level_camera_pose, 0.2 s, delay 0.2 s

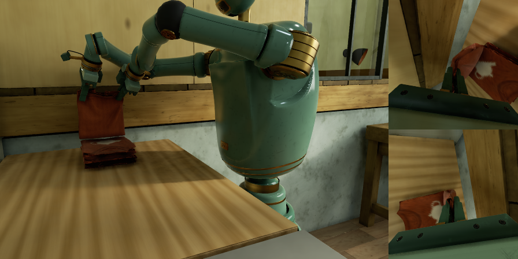R -419 77 1038, -42 87 27, -38 -44 82, 7. L -297 80 1088, -59 66 47, 30 72 -63, 6. Base. Camera 1111, 0 19 98, 100 1 0
R395519509458587527462456582007 L426520522441566547530572437006 B500500500

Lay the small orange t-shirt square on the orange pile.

R398522502456584532464451579005 L429523515440562551528576441006
